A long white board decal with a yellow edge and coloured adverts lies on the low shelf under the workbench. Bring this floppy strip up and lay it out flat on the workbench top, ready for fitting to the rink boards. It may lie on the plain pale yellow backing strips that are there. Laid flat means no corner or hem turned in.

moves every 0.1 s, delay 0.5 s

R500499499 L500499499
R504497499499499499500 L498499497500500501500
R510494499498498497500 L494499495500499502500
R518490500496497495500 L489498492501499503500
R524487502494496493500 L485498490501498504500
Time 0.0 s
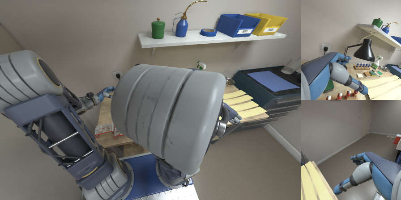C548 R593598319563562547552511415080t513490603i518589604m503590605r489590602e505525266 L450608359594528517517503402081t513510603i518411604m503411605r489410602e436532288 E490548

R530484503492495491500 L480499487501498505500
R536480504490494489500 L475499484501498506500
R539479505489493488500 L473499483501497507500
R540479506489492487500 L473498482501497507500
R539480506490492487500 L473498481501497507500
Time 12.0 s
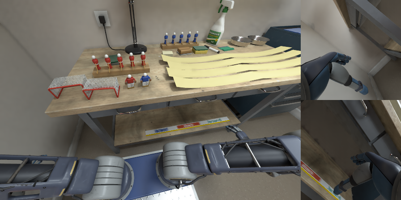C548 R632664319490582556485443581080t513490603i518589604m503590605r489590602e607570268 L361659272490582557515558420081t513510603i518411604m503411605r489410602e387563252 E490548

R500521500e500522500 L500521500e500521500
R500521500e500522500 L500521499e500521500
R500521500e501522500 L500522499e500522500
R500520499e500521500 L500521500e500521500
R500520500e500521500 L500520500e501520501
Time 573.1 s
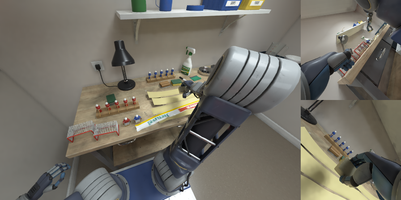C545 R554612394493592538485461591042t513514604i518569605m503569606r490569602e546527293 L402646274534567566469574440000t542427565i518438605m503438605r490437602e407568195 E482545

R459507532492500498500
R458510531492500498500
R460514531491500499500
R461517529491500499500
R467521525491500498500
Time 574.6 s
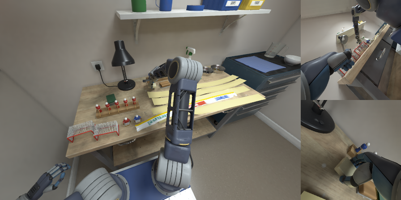C545 R504636431499600504485496599042t513514604i518569605m503569606r490569602e534550338 L402646273534567566469574440000t542427565i518438605m503438605r490437602e407568195 E482545

hold
hold
hold
R502499499
hold
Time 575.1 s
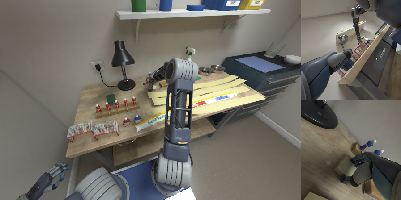C545 R504641431499600504485496599042t513514604i518569605m503569606r490569602e532551339 L402646273534567566469574440000t542427565i518438605m503438605r490437602e407568195 E482545

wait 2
Rt500512498i500494500m500496499r500498500
Rt501500500i500499500m500499500r500499500
Rt500498500i500502500m500502500r500502500
Rt500496500i500504500m500505500r500505500
Rt499488500i500511500m500511500r500511500
Rt499486500i500511500
R501495499t499491500i500504500m500505499r500505500
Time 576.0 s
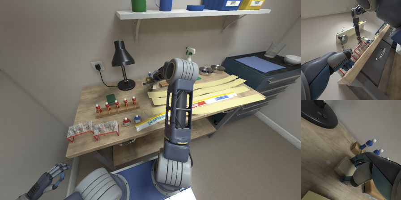C545 R504641431499600504485496599043t513513604i518570605m503569606r490569602e533551339 L402646273534567566469574440000t542427565i518438605m503438605r490437602e407568195 E482545

R501490499m500500499
R500483499
R500478499t500501500
R503474496501500500500
R505471492503501500500
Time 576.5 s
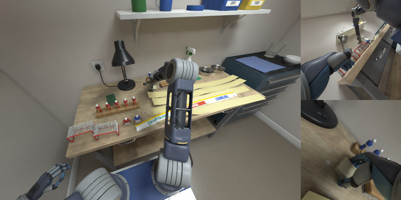C545 R504641431499600504485496599067t513500605i518581605m503579606r490579602e533551339 L402646273534567566469574440000t542427565i518438605m503438605r490437602e407568195 E482545

R510465484506502501500
R516460476509503501500
R522465466510505500500
R524474460509507500500
R520484465506506501500
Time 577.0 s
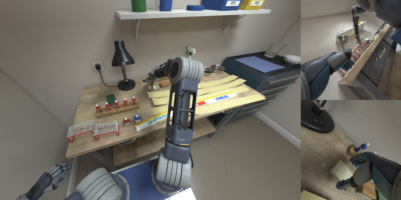C545 R505630430499600505485494599066t512500605i518579605m503579605r490579602e536546333 L402646273534567566469574440000t542427565i518438605m503438605r490437602e407568195 E482545

R515491474504504500500 L500499499
R512495478503503500500
R511494479503503500500
R515494477504503500500
R517494473504504500500
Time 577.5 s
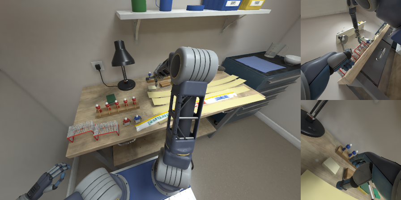C545 R515614415499598521494479598066t512500605i518579605m503579605r490579602e527530310 L402646273534567566469574440000t542427565i518438605m503438605r490437602e407568195 E482545

R518494470505505500500
R518496471505505500500
R514497477503504500500
R511499484502503499500
R508499487502503499500
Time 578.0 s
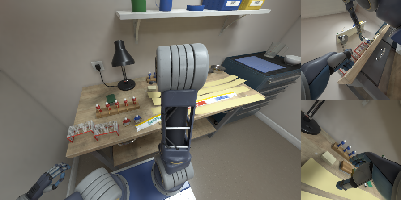C545 R522611403500596528499472596066t512500605i518579605m503579605r490579602e517526298 L402646273534567566469574440000t542427565i518438605m503438605r490437602e407568195 E482545

R508500487501503500500
R508500487501503500500
R508500488501503499500
R507499488502503499500
R510499484502504500500
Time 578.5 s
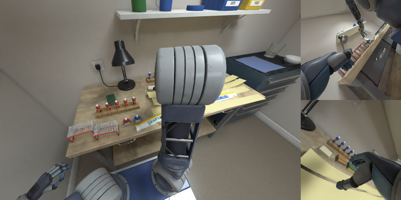C545 R529609392502594534506466594066t512500605i518579605m503579605r490579602e519524288 L402646273534567566469574440000t542427565i518438605m503438605r490437602e407568195 E482545

R514499476502507500500e472502486
R517499470503509499500e459505484
R518498469504510499500e460507485
R513499479e476505490
R506499491e491502496
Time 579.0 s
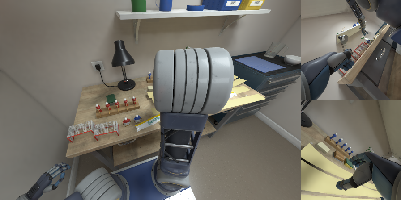C545 R533610385505593537511463592066t512500605i518579605m503579605r490579602e516524283 L402646273534567566469574440000t542427565i518438605m503438605r490437602e407568195 E482545

R502499498500501500500e498501499
hold
hold
R508499502
R516497504501499500500e510498509
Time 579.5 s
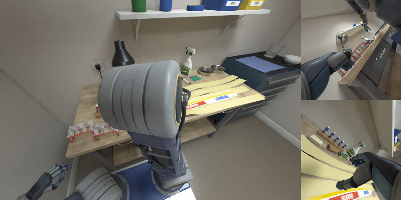C545 R541609373510591540523459588066t512500605i518579605m503579605r490579602e501526277 L402646273534567566469574440000t542427565i518438605m503438605r490437602e407568196 E482545

R525496506502497500500e516497513
R532495507502497499500e525496515
R542493510503497499500e544494512
R548492512503496500500e567494503
R552491512504495500500
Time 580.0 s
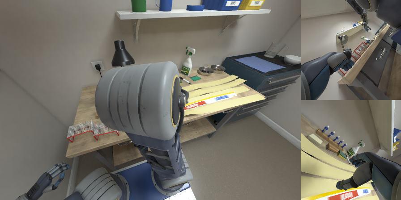C545 R543609374511591540523459588066t512500605i518579605m503579605r490579602e503525278 L402646273534567566469574440000t542427565i518438605m503438605r490437602e407568196 E482545

R552491512504495499500
R552492512504496499500
R552492512503496500500e566517490
R552492513503496500500e564522489
R550492512504496500500
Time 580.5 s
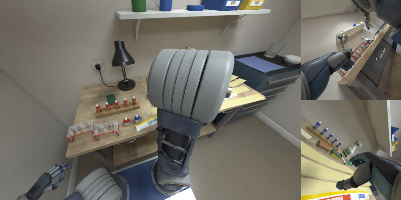C545 R563606379508589545517455587066t512500605i518579605m503579605r490579602e531523282 L402646273534567566469574440000t542427565i518438605m503438605r490437602e407568195 E482545

R543493510504496499500
R535494508503497499500e550533485
R531494508502497500500e542532488
R533494508503498500500
R534494508503497499500
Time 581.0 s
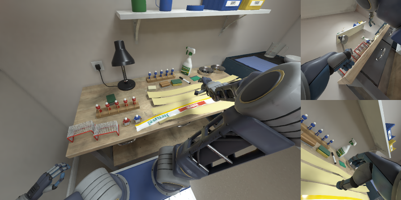C545 R593601388505586552509448585066t512500605i518579605m503579605r490579602e568534275 L402646273534567566469574440000t542427565i518438605m503438605r490437602e407568195 E482545

R529495507
R522496505501498499500
R513497502
R505498500
hold
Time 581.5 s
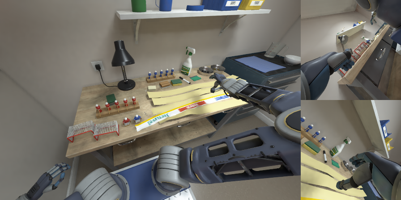C544 R607597391503583556505444583066t512500605i518579605m503579605r490579602e581544273 L398645274535567565469574441000t542427565i518438605m503438605r490437602e402567196 E482545

hold
hold
hold
hold
R499499500
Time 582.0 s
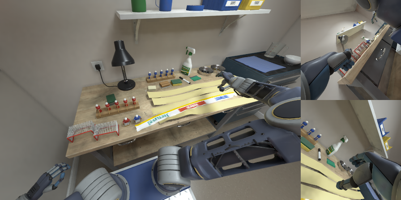C544 R615596393502582557502443582066t512500605i518579605m503579605r490579602e581545277 L398645274535567565469574441000t542427565i518438605m503438605r490437602e402567196 E482545

hold
hold
hold
hold
hold
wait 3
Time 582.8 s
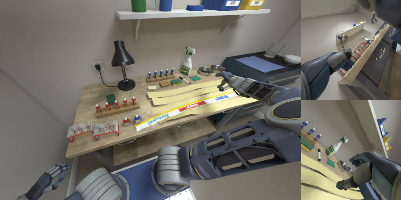C544 R614596393503582557502443582066t512500605i518579605m503579605r490579602e581545277 L398645274535567565469574441000t542427565i518438605m503438605r490437602e402567196 E482545

hold
hold
hold
hold
hold
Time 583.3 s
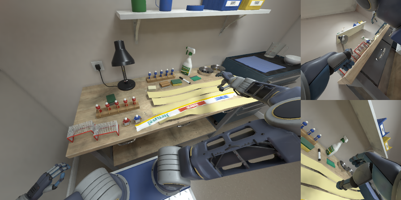C544 R614596393503582557502443582066t512500605i518579605m503579605r490579602e581545277 L398645274535567565469574441000t542427565i518438605m503438605r490437602e402567196 E482545

done
